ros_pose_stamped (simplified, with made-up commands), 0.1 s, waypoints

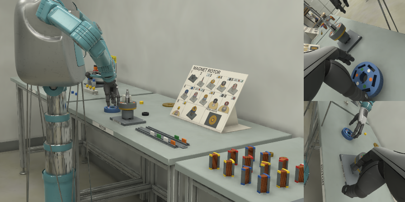R 281 -122 120, 1 0 -100, 26 97 0, 29, tips 15 16 124, 15 77 125, 6 43 74. L 267 210 52, 0 0 -100, -41 91 -1, 96, tips 15 12 123, 22 -105 124, 4 -106 126. Base. Camera 430 -2203 551, 2 98 -20, 100 -2 1
right_pose: {position: {x: 0.2813, y: -0.1218, z: 0.1196}, orientation: {x: 0.131, y: 0.991, z: 0.000, w: 0.006}}
right_gripper: {position: 0.0286}
right_thumb: {thumb_x: 0.0151, thumb_y: 0.0164, thumb_z: 0.1244}
right_index: {index_x: 0.0151, index_y: 0.0768, index_z: 0.1250}
right_middle: {middle_x: 0.0059, middle_y: 0.0433, middle_z: 0.0735}
left_pose: {position: {x: 0.2673, y: 0.2103, z: 0.0520}, orientation: {x: -0.211, y: 0.977, z: -0.003, w: 0.001}}
left_gripper: {position: 0.0960}
left_thumb: {thumb_x: 0.0149, thumb_y: 0.0121, thumb_z: 0.1230}
left_index: {index_x: 0.0217, index_y: -0.1054, index_z: 0.1240}
left_middle: {middle_x: 0.0036, middle_y: -0.1057, middle_z: 0.1257}
base: {forward: 0.0000, left: 0.0000, turn_left: 0.000}

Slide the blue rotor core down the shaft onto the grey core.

right_pose: {position: {x: 0.2536, y: -0.2117, z: 0.0971}, orientation: {x: 0.312, y: 0.950, z: -0.001, w: 0.001}}
right_thumb: {thumb_x: 0.0151, thumb_y: 0.0163, thumb_z: 0.1244}
right_index: {index_x: 0.0151, index_y: 0.0772, index_z: 0.1250}
right_middle: {middle_x: 0.0057, middle_y: 0.0432, middle_z: 0.0736}
left_pose: {position: {x: 0.2675, y: 0.2107, z: 0.0520}, orientation: {x: -0.212, y: 0.977, z: -0.002, w: 0.001}}
left_thumb: {thumb_x: 0.0150, thumb_y: 0.0123, thumb_z: 0.1230}
left_middle: {middle_x: 0.0036, middle_y: -0.1051, middle_z: 0.1257}
base: {forward: 0.0000, left: -0.0001, turn_left: 0.000}
